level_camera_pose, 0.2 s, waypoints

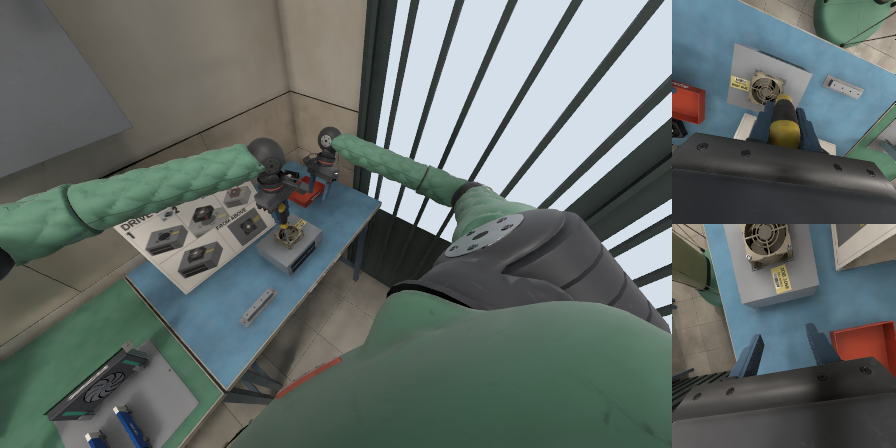R -71 607 655, -25 91 -34, -81 0 58, 60. L -165 515 456, 0 100 -1, -48 0 -88, 29. Base. Head -38 50. Camera 770, 0 77 64, 100 0 0
R482652414475591466419500558060 L459629364500600499452500412029 B500500500 E500500

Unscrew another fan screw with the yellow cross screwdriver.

L459630364500600499471500404000
